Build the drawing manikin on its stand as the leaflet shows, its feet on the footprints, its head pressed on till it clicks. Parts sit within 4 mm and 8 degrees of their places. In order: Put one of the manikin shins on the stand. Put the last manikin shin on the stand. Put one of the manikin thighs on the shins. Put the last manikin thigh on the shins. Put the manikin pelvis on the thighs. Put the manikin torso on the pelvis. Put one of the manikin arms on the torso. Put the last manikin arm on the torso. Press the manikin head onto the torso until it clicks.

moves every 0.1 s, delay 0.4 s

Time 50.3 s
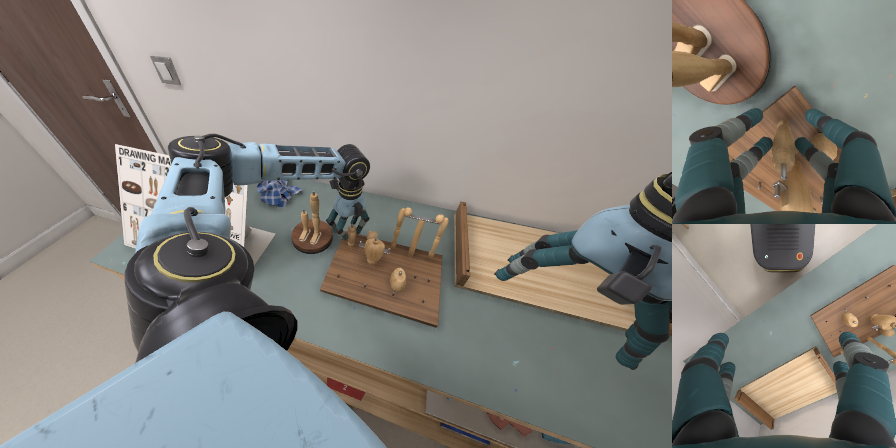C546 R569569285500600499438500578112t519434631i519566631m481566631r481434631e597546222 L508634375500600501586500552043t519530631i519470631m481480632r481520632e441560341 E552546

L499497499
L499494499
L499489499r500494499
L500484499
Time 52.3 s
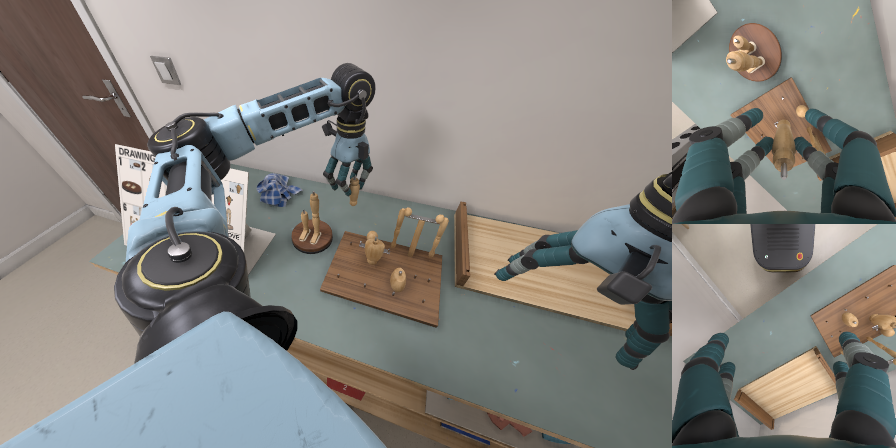C546 R569569285500600499438500578112t519434631i519566631m481566631r481434631e597546222 L506592376500600501575499566043t519530631i519470631m481481632r481519632e439553341 E552546

L450499510500478501500
L450501511500482501500
L453508510500489501500
L459517508e481500486
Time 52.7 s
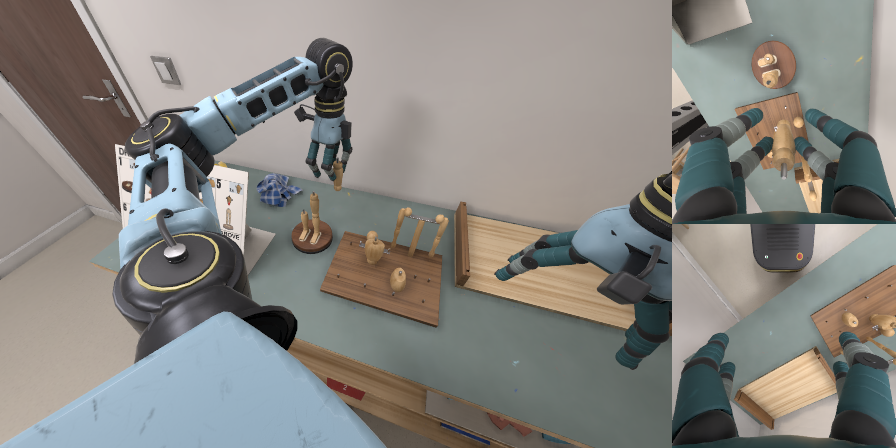C546 R569569285500600499438500578112t519434631i519566631m481566631r481434631e597546222 L494584379500600500553499585043t519530631i519470631m481481632r481519632e433551337 E552546

L472528505500498500500
L485535502
L495537500
L499534499
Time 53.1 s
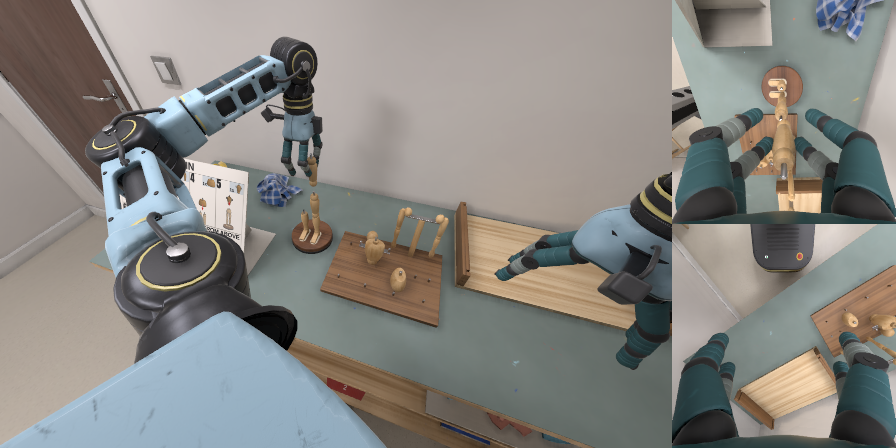C546 R569569285500600499438500578112t519434631i519566631m481566631r481434631e597546222 L478585383500600500534500594043t519530631i519470631m481481632r481519632e424549332 E552546

L500528498
L500522498
L500515498
L500510498
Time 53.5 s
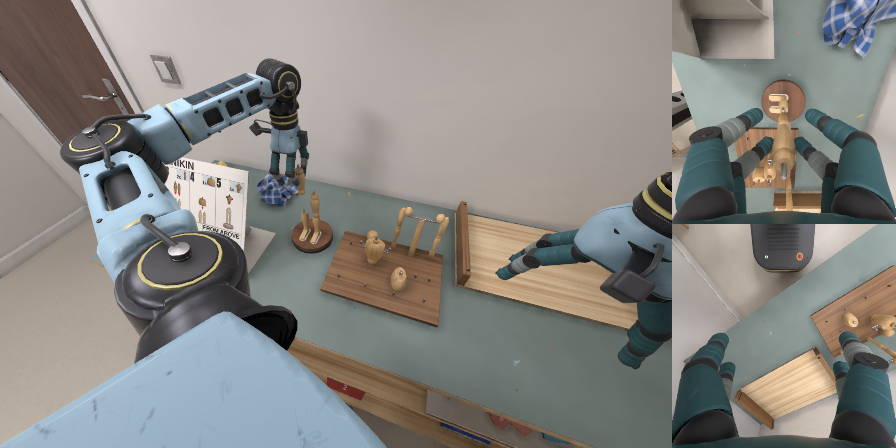C545 R570571288500600499438500579112t519434631i519566631m481566631r481434631e598548225 L473597388500600500533500595043t519530631i519470631m481481632r481519632e422551332 E552546

hold
hold
hold
hold
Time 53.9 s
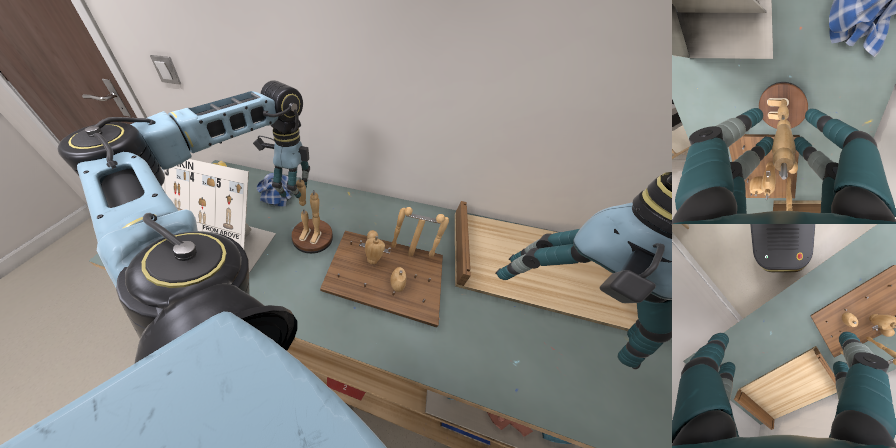C546 R569569285500600499438500578112t519434631i519566631m481566631r481434631e597546222 L471604385500600500532500595043t519530631i519470631m481481632r481519632e419549328 E552546

hold
L501500498
L502501497
L501503497
L500503498
L499503498
L500503498
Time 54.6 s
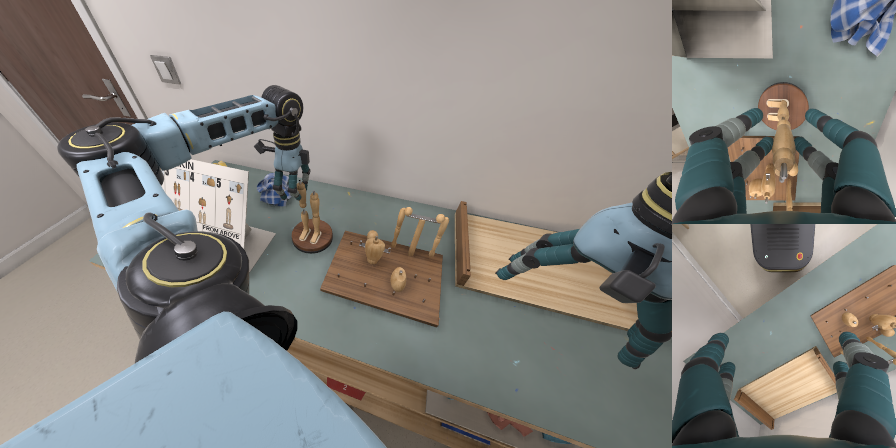C546 R569569285500600499438500578112t519434631i519566631m481566631r481434631e597546222 L471605385500600500532500595043t519530631i519470631m481481632r481519632e419549328 E552546

L500503498
L500503498
L500503499
L500504499
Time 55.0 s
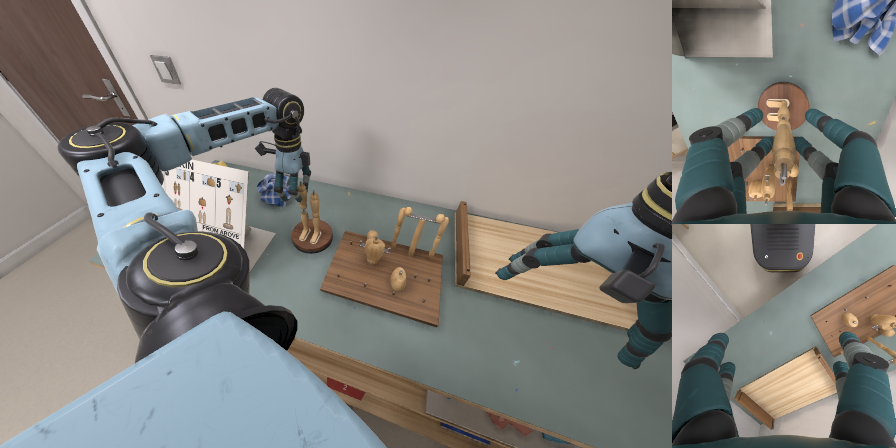C546 R569569285500600499438500578112t519434631i519566631m481566631r481434631e597546222 L471606384500600500532500595043t519530631i519470631m481481632r481519632e419549328 E552546

L500504499
L500504498
L500503498
L500503498
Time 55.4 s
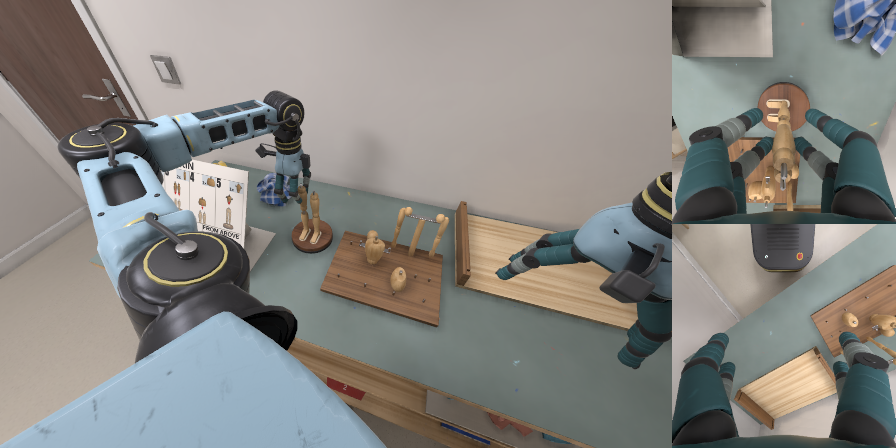C546 R569569285500600499438500578112t519434631i519566631m481566631r481434631e597546222 L471608384500600500532500595043t519530631i519470631m481481632r481519632e419549328 E552546

L500503498
L500503498
L500503498
L500502498
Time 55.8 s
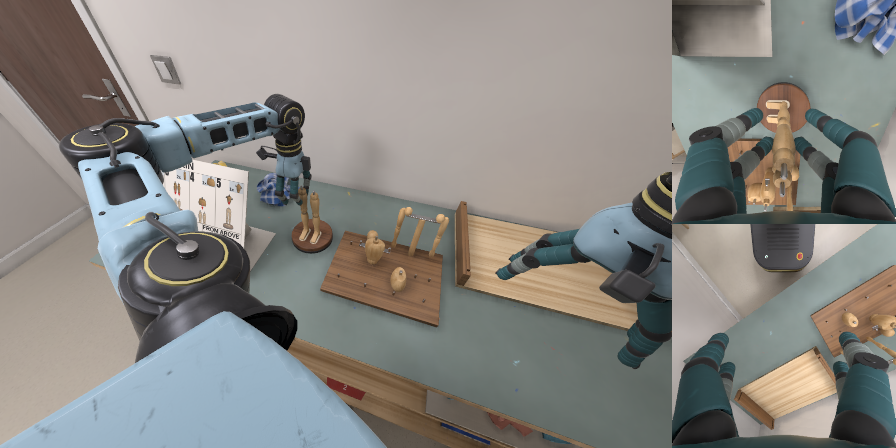C546 R569569285500600499438500578112t519434631i519566631m481566631r481434631e597546222 L471609384500600500532500595043t519530631i519470631m481481632r481519632e420549328 E552546

L499502498
L499502499
L499502499
L500498499
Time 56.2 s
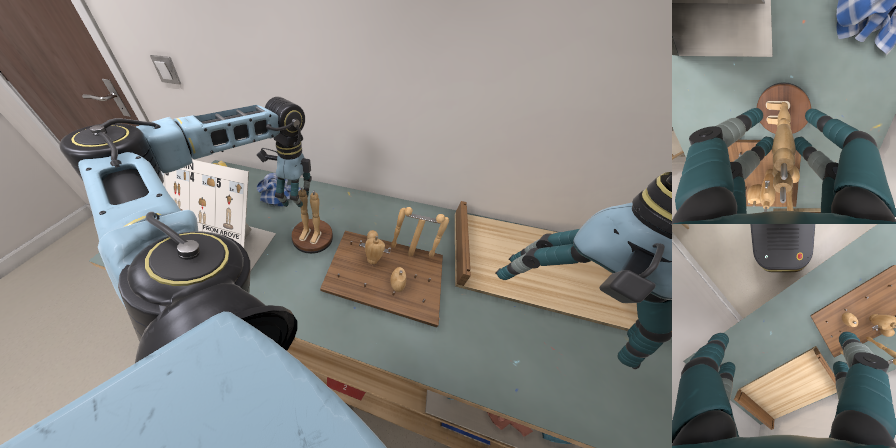C546 R569569285500600499438500578112t519434631i519566631m481566631r481434631e597546222 L471611384500600500532500595043t519530631i519470631m481481632r481519632e420549328 E552546

hold
hold
hold
hold
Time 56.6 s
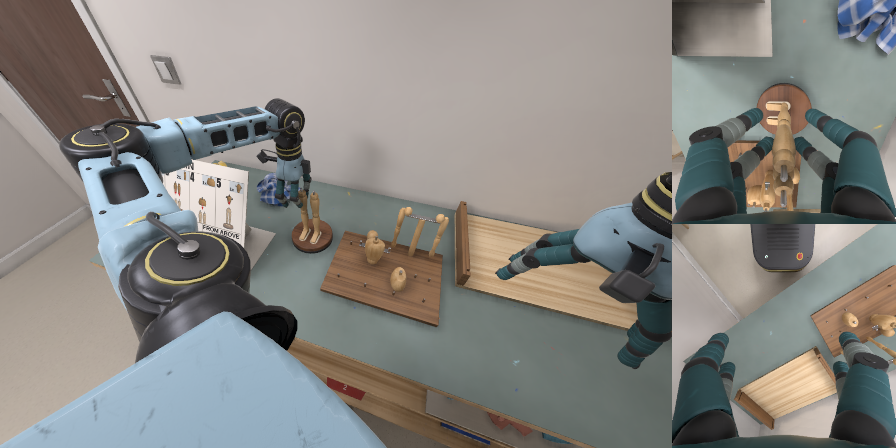C546 R569569285500600499438500578112t519434631i519566631m481566631r481434631e597546222 L471612384500600500532500595043t519530631i519470631m481482632r481518632e419549328 E552546

hold
Lm500503499r500497499
Lm500501500r500501500
Lt500502500i500498500m500498500r500502500
Lt500505500i500495500m500495500r500504500
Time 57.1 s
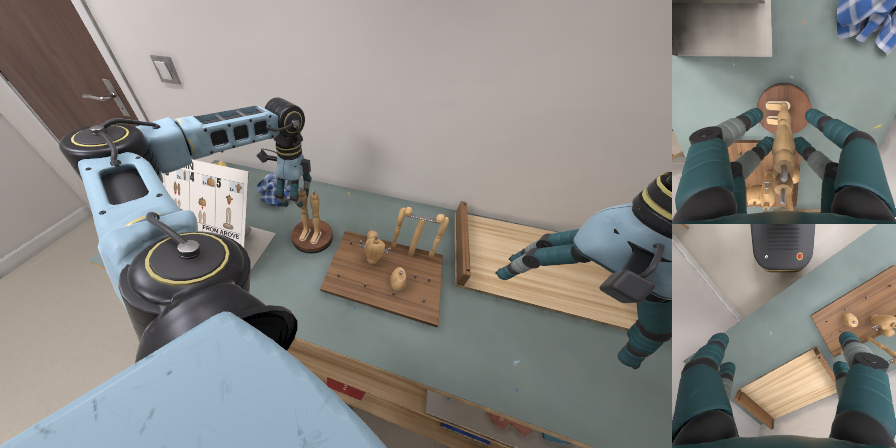C546 R569569285500600499438500578112t519434631i519566631m481566631r481434631e597546222 L471611384500600500532500595043t519530631i519470631m481482632r481518632e419549328 E552546

Lt500507500i500493500m500486499r500513499
Lt500502500i500497500m500485499r500514499
Lt500499500i500501500m500490499r500510499
Li500502500
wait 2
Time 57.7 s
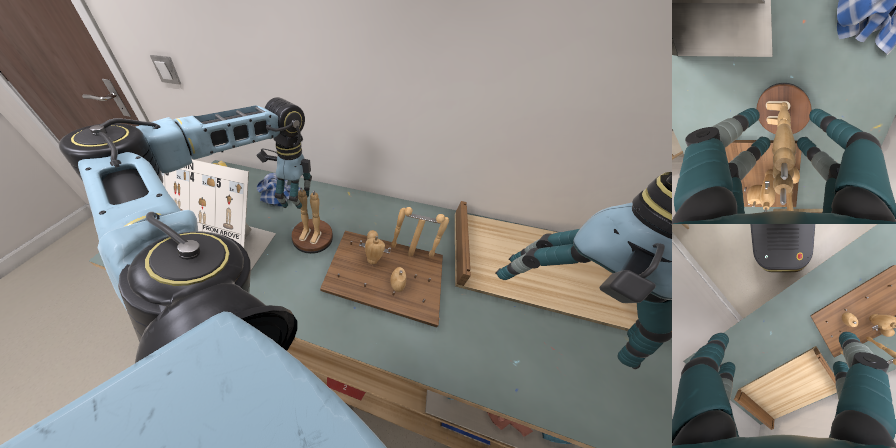C546 R569569285500600499438500578112t519434631i519566631m481566631r481434631e597546222 L471611384500600500532500595053t519535631i519466631m481474632r481526632e419549328 E552546

L500498499
L500496499
L500492499
L500487498
L500481498
L500475498
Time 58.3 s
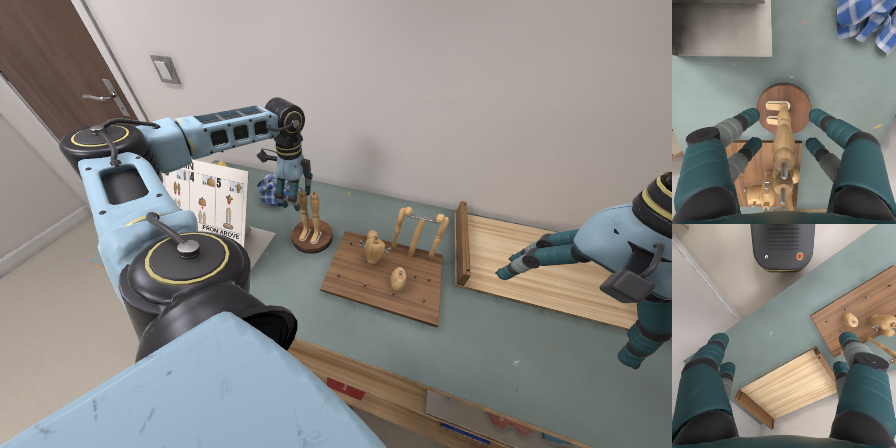C546 R569569285500600499438500578112t519434631i519566631m481566631r481434631e597546222 L471611384500600500532500595050t519533631i519467631m481467631r481533631e419549328 E552546

L501468498
L503463497
L512465491500504500500
L524472481500511500500
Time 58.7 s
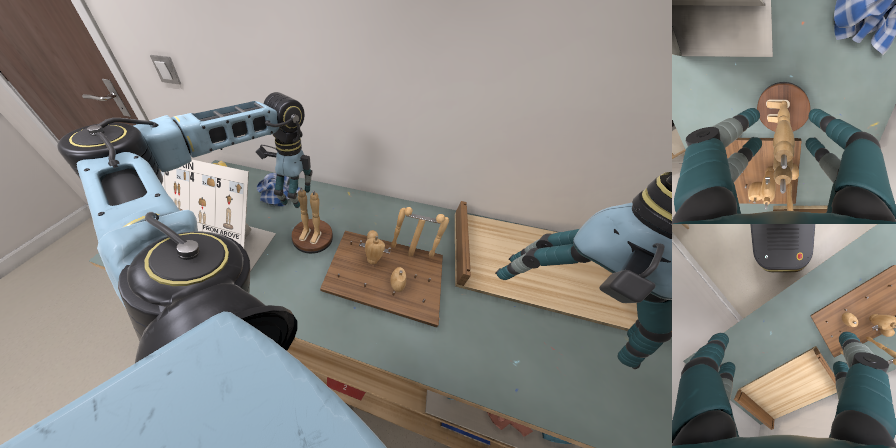C546 R569569285500600499438500578112t519434631i519566631m481566631r481434631e597546222 L471608384500600500532500595050t519533631i519467631m481467631r481533631e419549327 E552546

L535483472500518501500
L542492466500522501500
L545500464499524500500
L546504463499525500500
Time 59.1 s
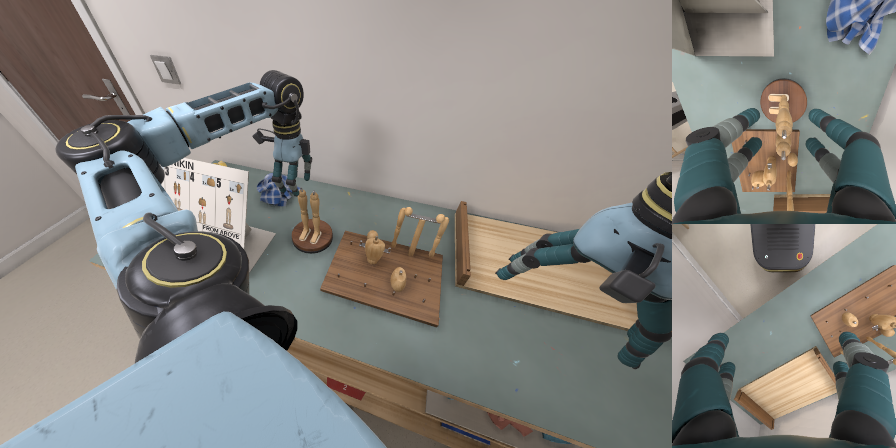C546 R569569285500600499438500578112t519434631i519566631m481566631r481434631e597546222 L472597383500600500533500594050t519533631i519467631m481467631r481533631e420548328 E552546

L546506462499525500500
L547506461500525500500
L547504461500525499500
L547502462500525499500
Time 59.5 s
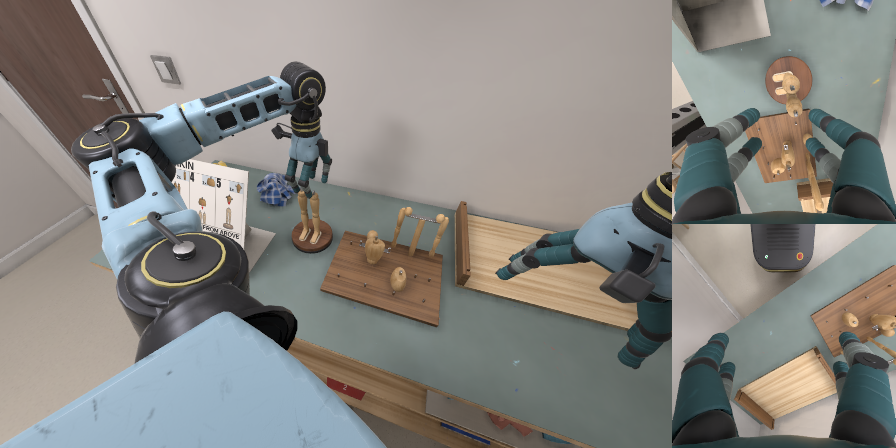C546 R569569285500600499438500578112t519434631i519566631m481566631r481434631e597546222 L485593374499600501553500585050t519533631i519467631m481467631r481533631e423549331 E552546

L546501462499525499500
L547501462499524500500e537507518
L547502462499525500500
L547503464500525500500
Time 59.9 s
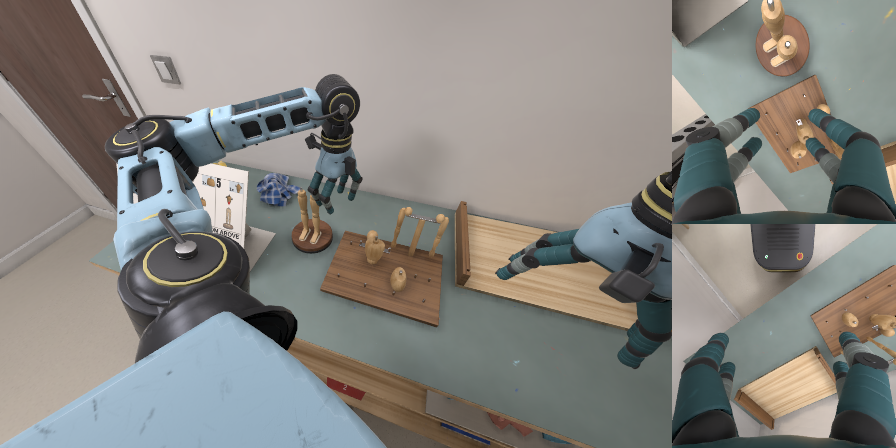C546 R569569285500600499438500578112t519434631i519566631m481566631r481434631e597546222 L498595364499600501572500569050t519533631i519467631m481467631r481533631e430551336 E552546

L546506465500525499500
L546510467500524499500
L542519469500524499500e541510507
L537531472500525499500
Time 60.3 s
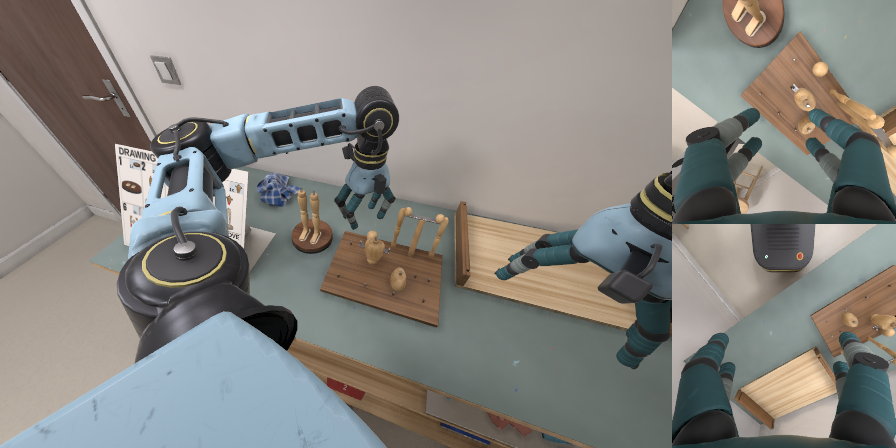C546 R569569285500600499438500578112t519434631i519566631m481566631r481434631e597546222 L516596350499600501590501543050t519533631i519467631m481467631r481533631e442554342 E552546

L527542479500524499500
L517549486500522499500
L508554492500517499500
L502556495
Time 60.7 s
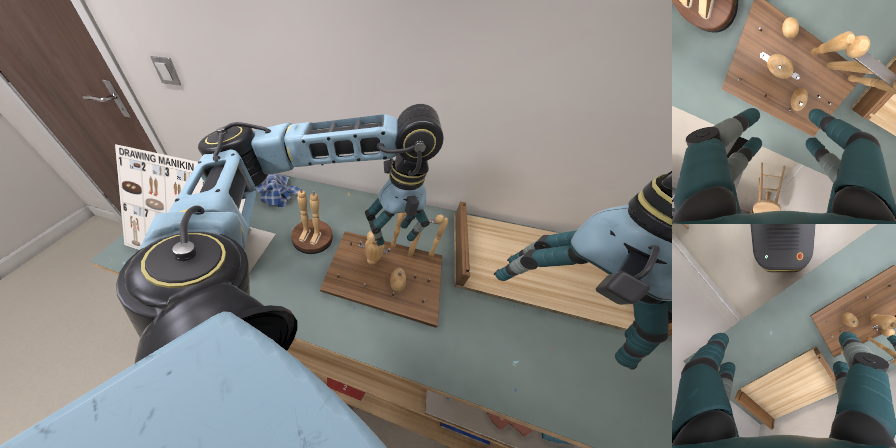C546 R569570285500600499438500578112t519434631i519566631m481566631r481434631e597546222 L531600339499600501599501516050t519533631i519467631m481467631r481533631e457558345 E552546

L499554498
L498550499
L499543501
L499537505
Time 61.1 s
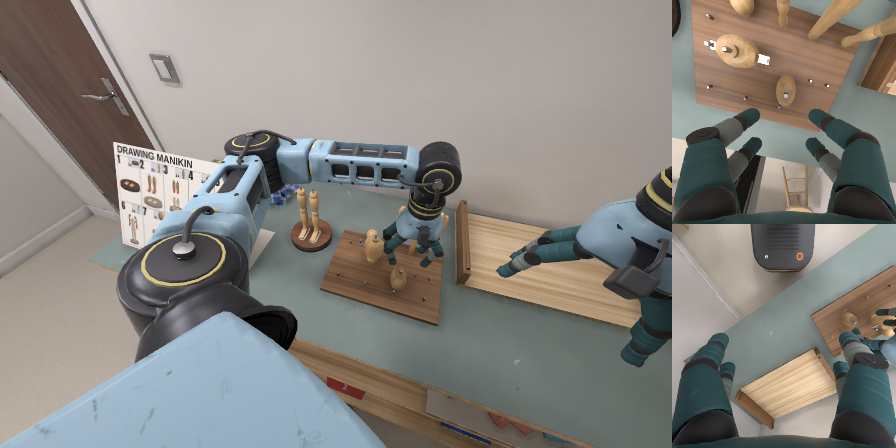C546 R569568287500600499438500579112t519434631i519566631m481566631r481434631e596546224 L540613336499600501599501489050t519533631i519467631m481467631r481533631e465562348 E552546

L500529508
L500521511
L501514510
L501509507
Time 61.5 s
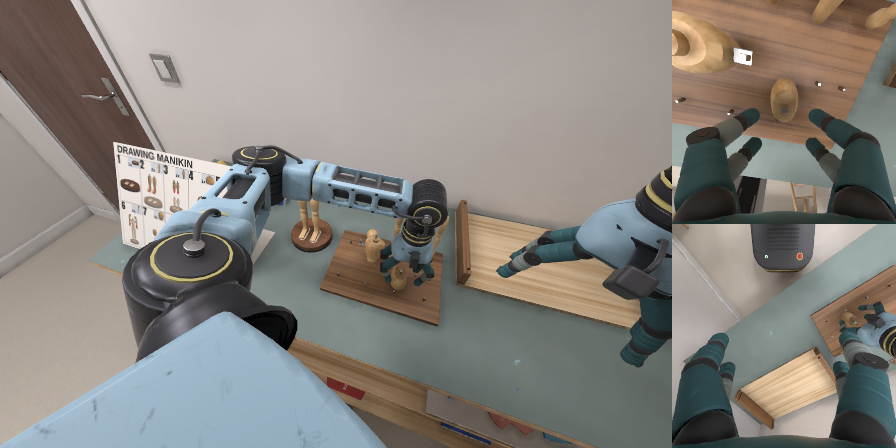C546 R569568287500600499438500579112t519434631i519566631m481566631r481434631e597546224 L540630336500600500599500485050t519533631i519467631m481466631r481533631e465567347 E552546

L501505504
hold
hold
hold
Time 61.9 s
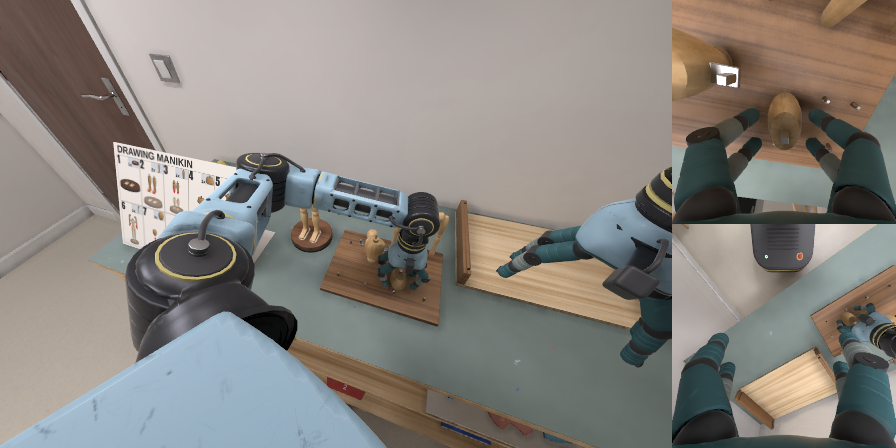C546 R569568287500600499438500579112t519434631i519566631m481566631r481434631e597546224 L540639339500600500599500486050t519533631i519467631m481466631r481533631e466570346 E552546

L500500499t500494500i500506500m500506500r500494500
L500502499t500488500i500512500m500512500r500488500
Lt500488500i500512500m500512500r500488500
L500501498t500497500i500502500m500503500r500497500
Lt500496499i500508498m500508498r500492498
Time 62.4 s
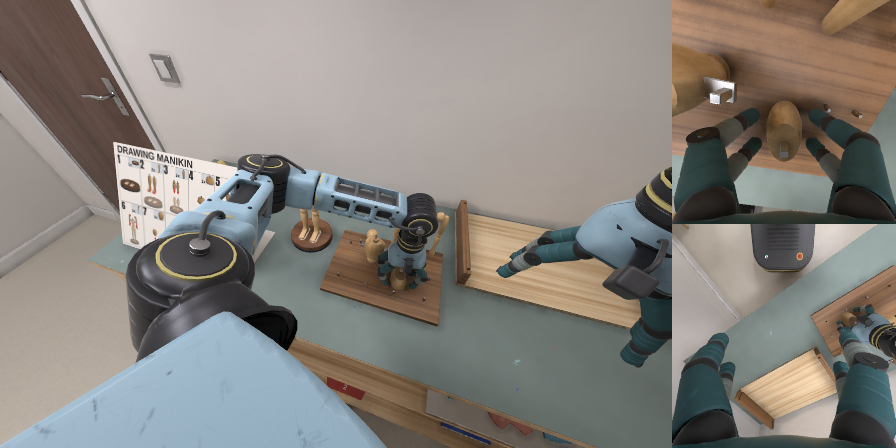C546 R569568287500600499438500579112t519434631i519566631m481566631r481434631e597546224 L541640340500600501599500486050t519533631i519467631m481466631r481533631e466570346 E552546

Lt500490496i500518494m500517494r500483494
Lt500483493i500526489m500526489r500474489
Lt500489497i500517494m500516494r500483494
Lt500491497
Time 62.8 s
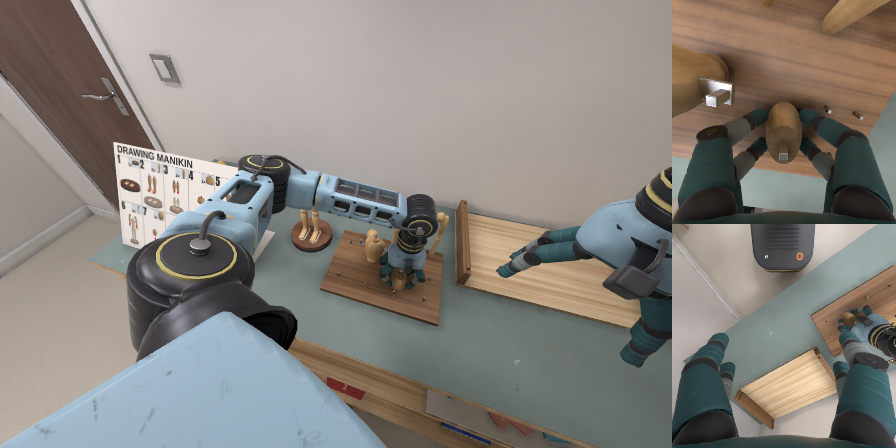C546 R569568287500600499438500579112t519434631i519566631m481566631r481434631e597546224 L541641340500600501599500486032t519523631i519476631m481476632r481524632e466571346 E552546

hold
L500498499
L499497499
L499493500
L499489500
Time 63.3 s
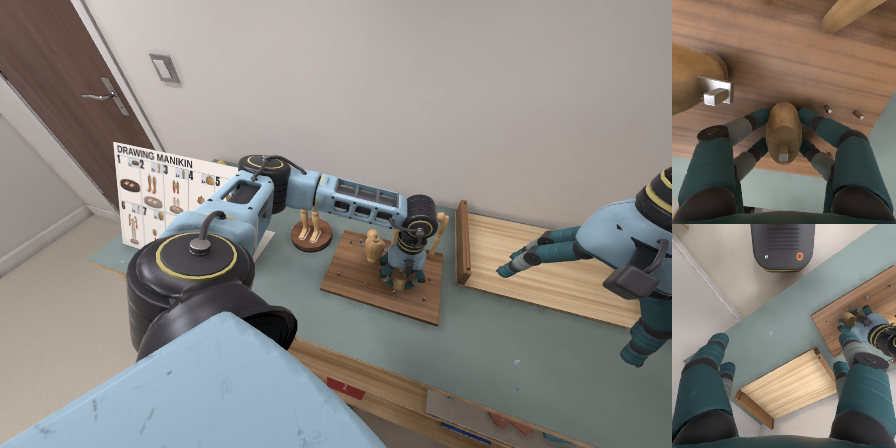C546 R569568287500600499438500579112t519434631i519566631m481566631r481434631e597546224 L541641340500600501599500486027t519521630i519478631m481478630r481522631e466571346 E552546

L499484498
L499481494
L498476490
L498473486
L497468486
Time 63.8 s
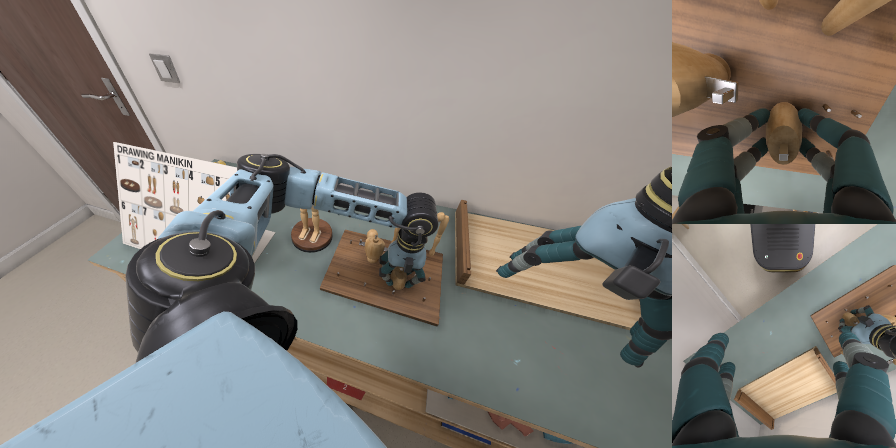C546 R569568287500600499438500579112t519434631i519566631m481566631r481434631e597546224 L540640341500600501599500486027t519521630i519478631m481478630r481522631e465570346 E552546

L499462489t499489497i500519493m500518494r500481493
L500458494500499500500t499487496i500521492m500521492r500479492
L500456497500496501500t499486495i500524490m500523490r500476490
L499455500500491501500
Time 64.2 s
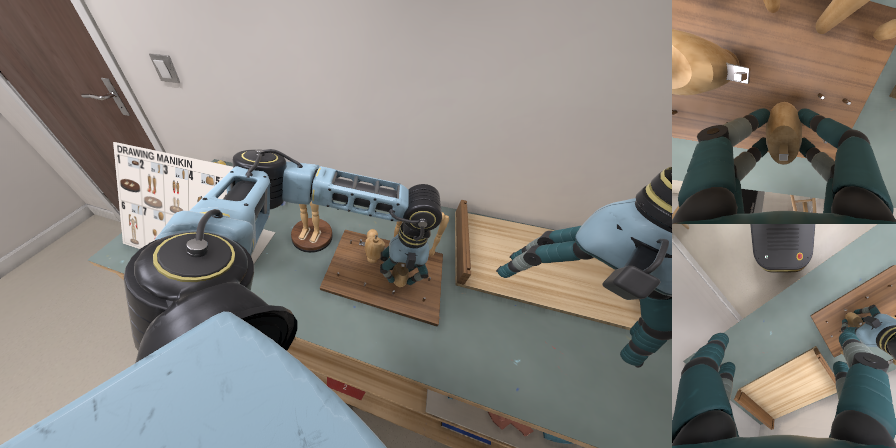C546 R569568287500600499438500579112t519434631i519566631m481566631r481434631e597546224 L540632338500600501599500486027t519521630i519478631m481478630r481522631e464568347 E552546

L497455501499484501500m500523491
L492457506499479500500t500486495
L486460511500476500500
L480466517500475500500
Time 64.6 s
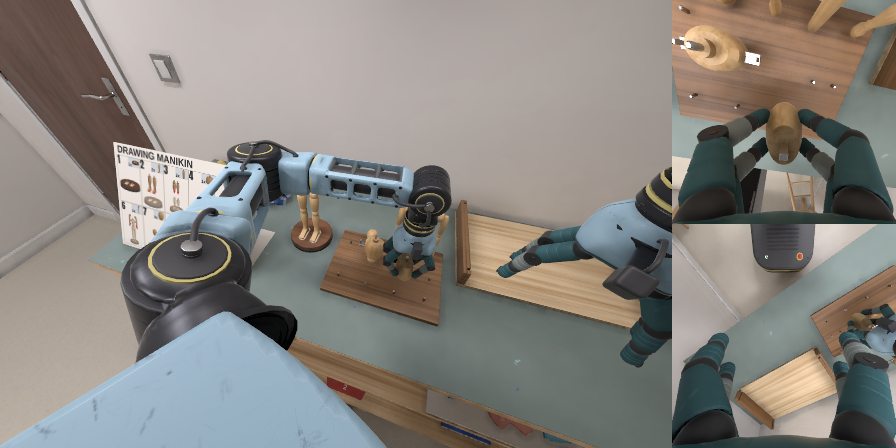C546 R569568287500600499438500579112t519434631i519566631m481566631r481434631e597546224 L540620336501600501599500487026t519521630i519479630m481478630r481521631e464564348 E552546

L475473522500475501500
L471480525500475501500
L469487527500476501500
L467491528500476500500
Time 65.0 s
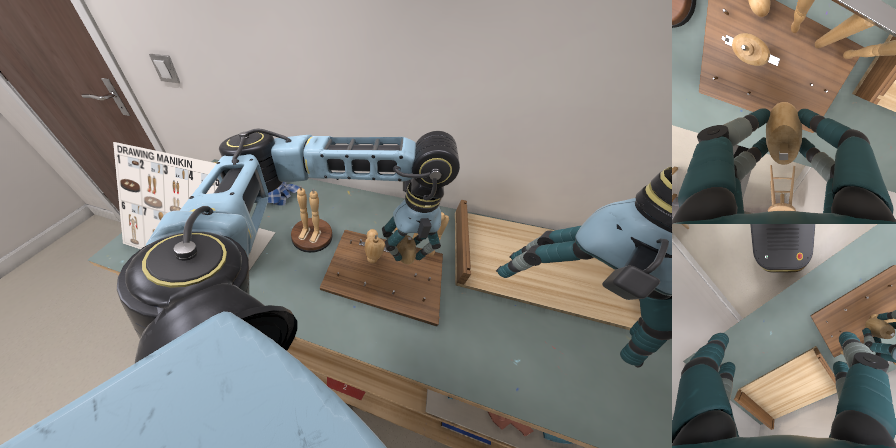C546 R569568287500600499438500579112t519434631i519566631m481566631r481434631e596546224 L537606338500600501600500508026t519521630i519479630m481479630r481521631e462560348 E552546

L466493528500476500500t499488496i500521491m500520492r500479491
L466493528500475500500t499491498i501516494m501515495r501484495
L467492529500475501500
L467493530500475501500
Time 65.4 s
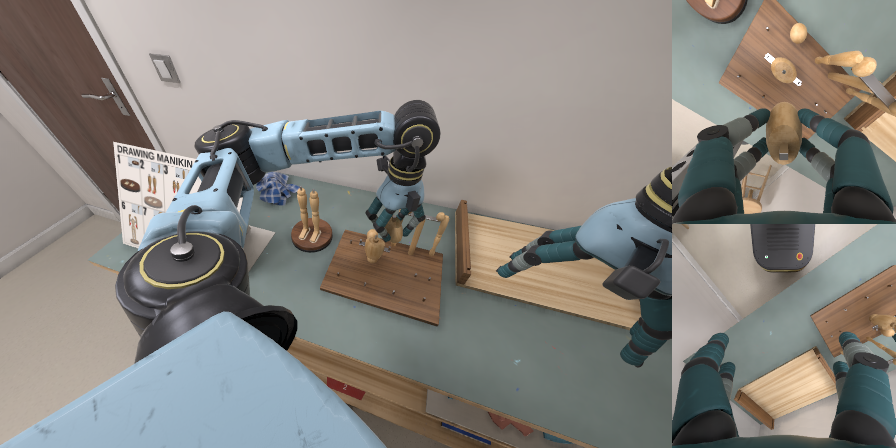C546 R569568287500600499438500579112t519434631i519566631m481566631r481434631e597546224 L529598346500600501594500535026t519521630i519479630m481479630r481521630e454557347 E552546

L466494530501475501500
L465494530501476501500
L465493530501476500500t500490497i501517494m501516495r501482494
L466493529500477500500
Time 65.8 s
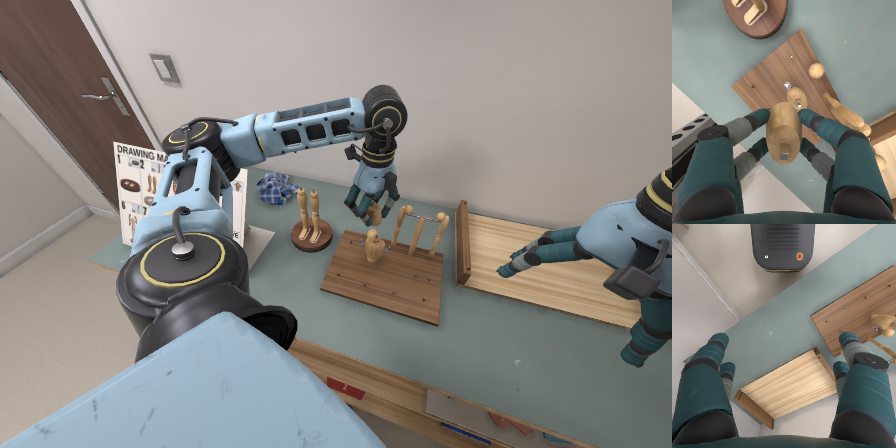C546 R569568287500600499438500579112t519434631i519566631m481566631r481434631e597546224 L518596356500600500580500560027t519521630i519479630m481479630r481522631e444555345 E552546

L469494527500478500500i501516494m501515495r501483494
L473495523500481501500i501518494m501516495r501482494
L478495519501483501500t499490497i501518494r501482494
L482495516501487501500t499491497i501516494m501515495r501483494
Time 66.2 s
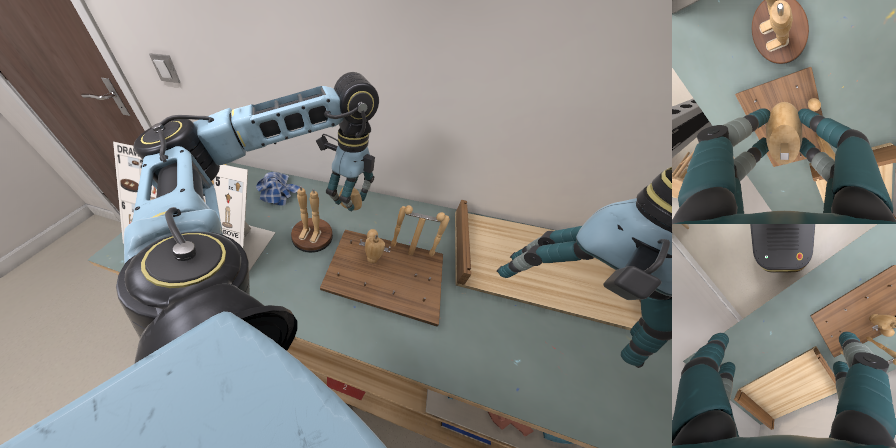C546 R569568287500600499438500579112t519434631i519566631m481566631r481434631e597546224 L507594366500600500560500580027t519521630i519479630m481479630r481522631e436553341 E552546

L485496513i501516494m501515495r501483494
L489497509i501516494m501515495r501483494
L492498506
hold
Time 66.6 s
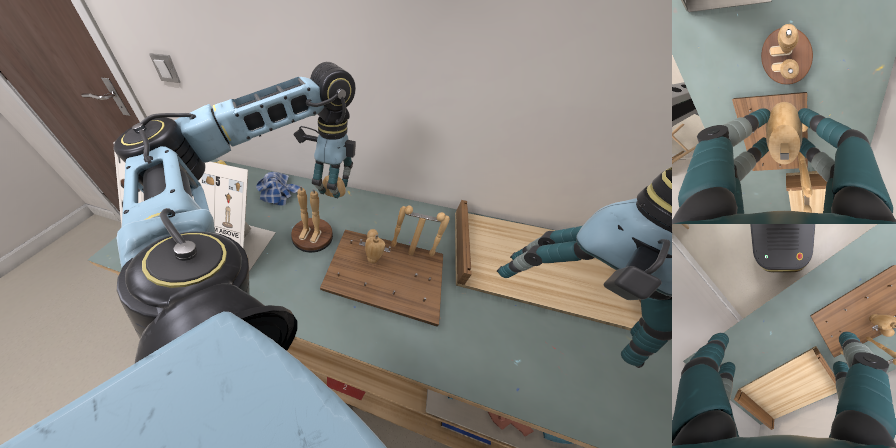C546 R570568287500600499438500579112t519434631i519566631m481566631r481434631e597546224 L497593375500600500540501592027t519521630i519479630m481479630r481522631e432552339 E552546

L498499501
hold
hold
L500499499500499500500
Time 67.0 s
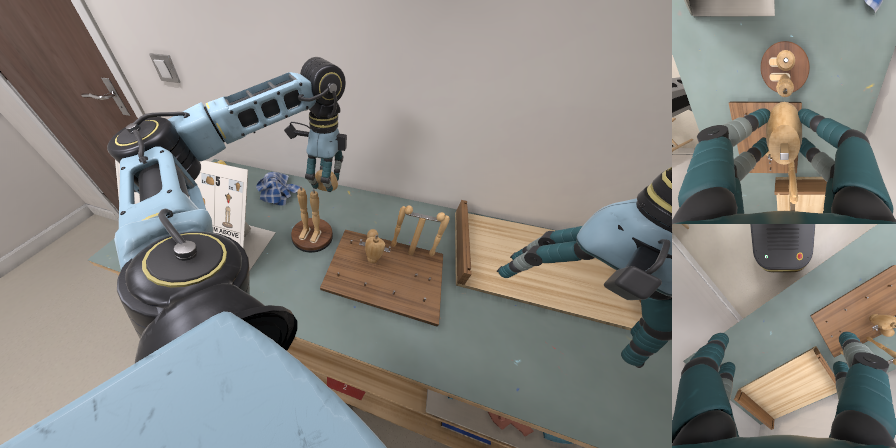C546 R570568287500600499438500579112t519434631i519566631m481566631r481434631e597546223 L493592379499600500534500594027t519521630i519479630m481478630r481522631e431552338 E552546

hold
hold
L498499499
L495499499501500500500
L490499501501500501500
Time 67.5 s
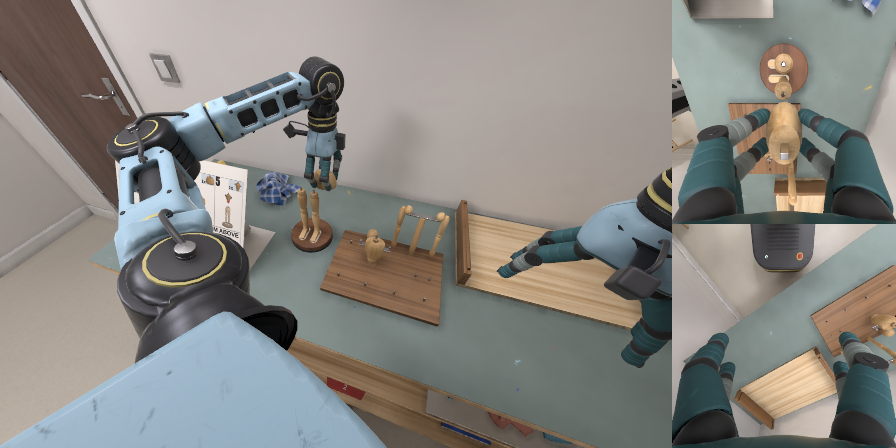C546 R570568287500600499438500579112t519434631i519566631m481566631r481434631e597546224 L493592380499600500534500594027t519521630i519479630m481478630r481522631e430551338 E552546

L485499502
L482500504501500501500
L479500504501501501500
L479501504
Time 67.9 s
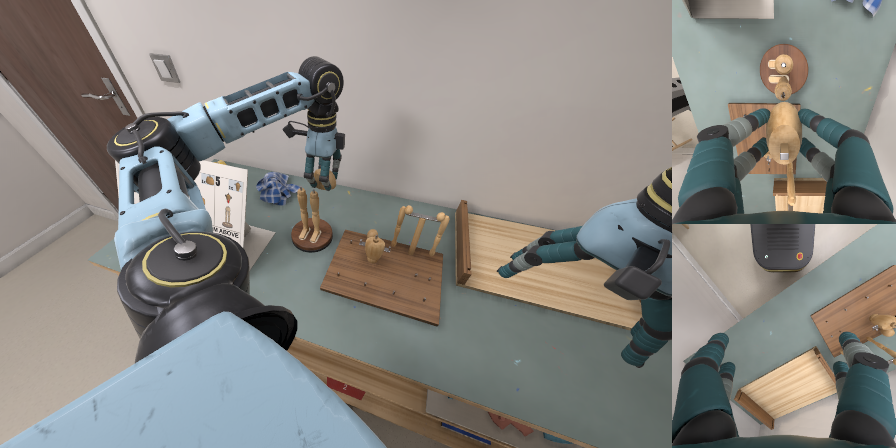C546 R570568287500600499438500579112t519434631i519566631m481566631r481434631e597546223 L492592380499600500533500594027t519521630i519479630m481478630r481522631e430551338 E552546

L480502503501500502500
L485504503
L489505502
L494504501
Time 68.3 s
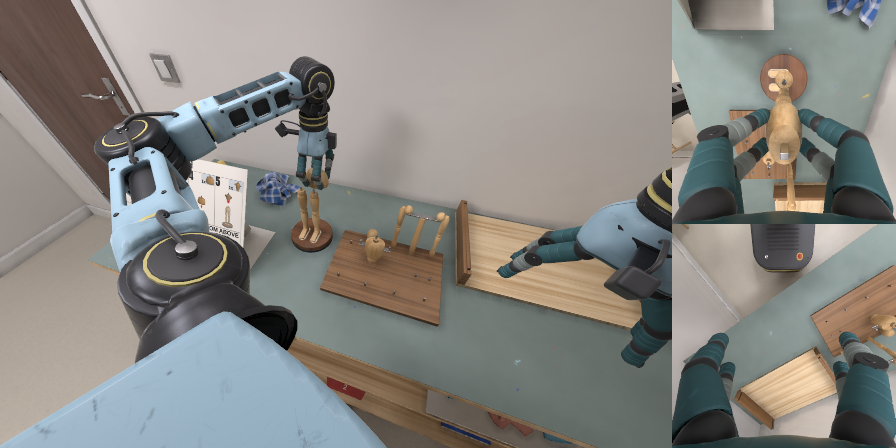C546 R570568287500600499438500579112t519434631i519566631m481566631r481434631e597546224 L487592381498600501533500594027t519521630i519479630m481478630r481522631e427551336 E552546

L497503499
hold
hold
hold
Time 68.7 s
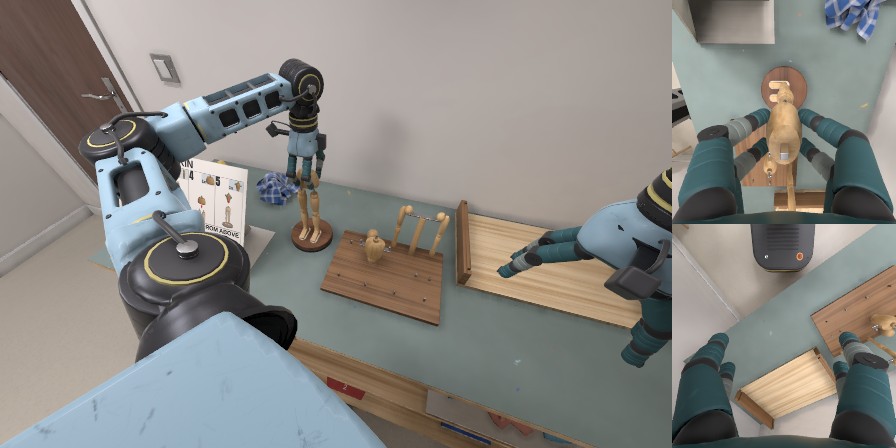C546 R570568287500600499438500579112t519434631i519566631m481566631r481434631e597546224 L482594383497600502533499594027t519521630i519479630m481478630r481522631e425550334 E552546

L500499499
hold
L501500500
L501501500
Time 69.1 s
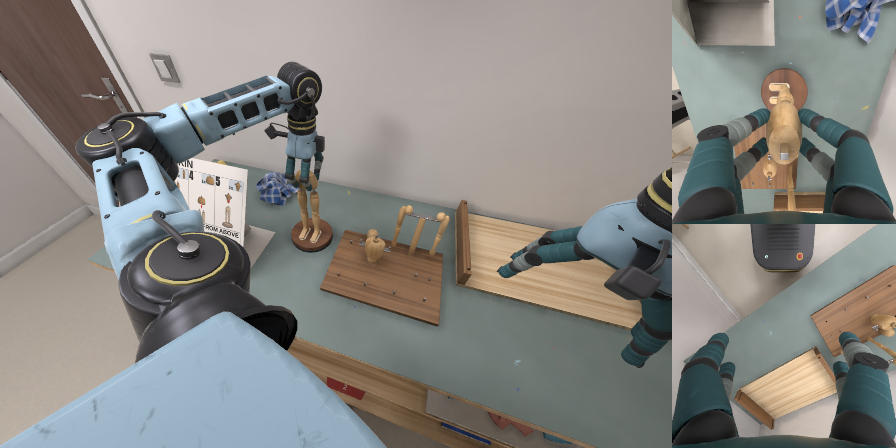C546 R570568287500600499438500579112t519434631i519566631m481566631r481434631e597546223 L481595383496600502533499594027t519521630i519479630m481478630r481522631e424550334 E552546

L501502499
L500503498i501516494m501515495r501483494
L500503498i501516494m501515495r501483494
L500503498i501516494m501515495r501483494
L500503499i501516494m501515495r501483494
L500503499i501516494m501515495r501483494
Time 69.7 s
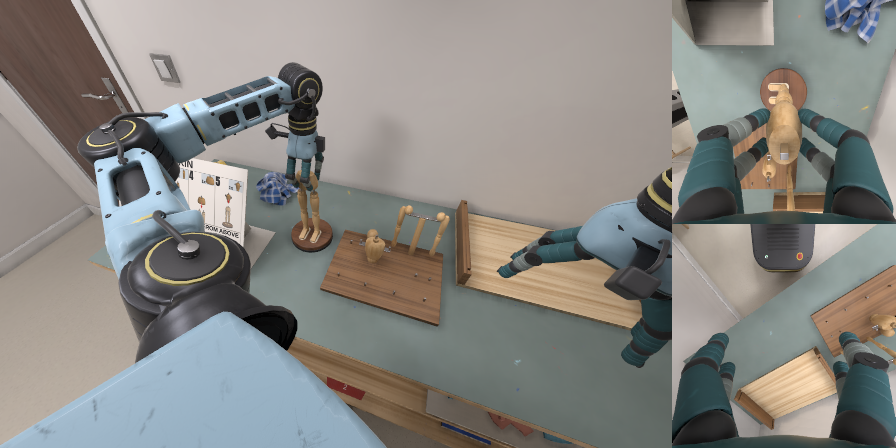C546 R570568287500600499438500579112t519434631i519566631m481566631r481434631e597546223 L481595384496600502533500594027t519521630i519479630m481478630r481522631e425550334 E552546

L500503499i501516494m501515495r501483494
L500503499i501516494m501515495r501483494
L500503498i501516494m501515495r501483494
L500503498i501516494m501515495r501483494
